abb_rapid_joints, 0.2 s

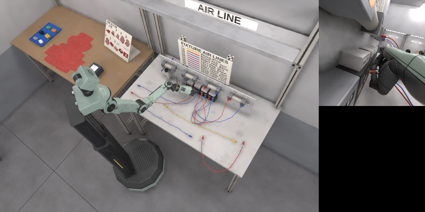R joints -22 27 58 -69 -60 109, 792 85 48, 60 -14 -79, 44 -77 47, 0, tips 15 43 126, 24 68 131, 8 54 76, -13 51 67. Torso joints 745. Base. Camera 255 -1001 1925, 9 51 -86, 90 -40 -15
MoveAbsJ [-21.5,26.5,57.7,-69.4,-59.5,109.2], vmax, fine, tool0;
g_MoveTo 0.0;
Set_thumb [14.8,43.3,126.2];
Set_index [24.5,67.7,130.8];
Set_middle [8.4,54.0,75.9];
Set_ring [-13.5,51.4,67.4];
Set_torso [745.2];
Set_base [0.0,0.0,0.0];

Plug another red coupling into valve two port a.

MoveAbsJ [-21.8,29.8,52.3,-70.7,-58.5,111.4], vmax, fine, tool0;
g_MoveTo 0.1;
Set_thumb [25.1,65.7,114.1];
Set_index [30.0,44.6,115.2];
Set_middle [8.4,54.0,75.8];
Set_ring [-13.4,51.1,68.0];
